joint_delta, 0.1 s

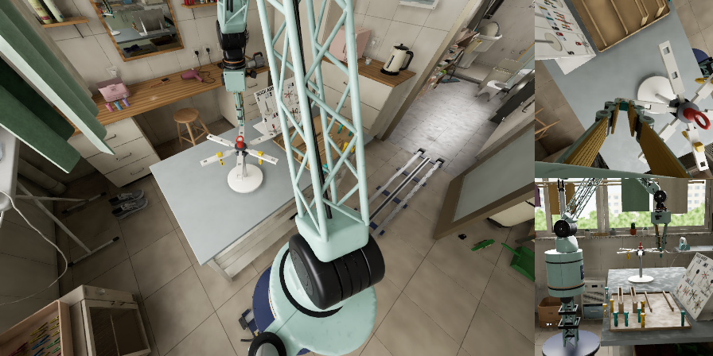R joints 18 33 105 0 42 108, 737 -226 1119, 1 0 -100, -81 59 -1, 21. Torso joints 221. Base. Camera 38 163 1643, 48 -38 -79, -62 -78 0

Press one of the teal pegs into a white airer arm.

R501505509497483506479 B500500500
